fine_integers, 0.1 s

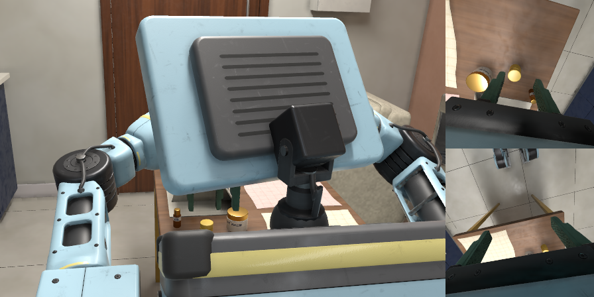R 364 -31 228, 0 0 -100, 0 100 0, 110. L 598 49 102, 0 0 -100, -1 100 0, 53. Base. Camera -313 186 589, 92 -18 -35, -17 -98 4
36411,-3098,22760,8,31409,7,11000,59753,4913,10212,82,-31373,53,5315,0,0,0

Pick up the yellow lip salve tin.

36406,-3080,22764,3,31410,17,11000,60981,4292,8390,56,-31422,-55,5046,0,9,0
